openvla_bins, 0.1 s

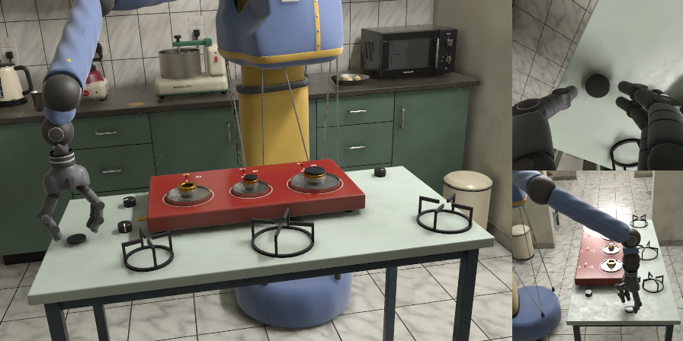R -473 150 1363, 5 94 34, 81 -24 54, 68, tips 0 -46 176, 15 44 178, -15 45 178. Base. Camera 632, -5 -94 -34

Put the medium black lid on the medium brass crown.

127 129 128 128 128 128 114 128 128 128 128 128 128 128 128 128 128 128 128
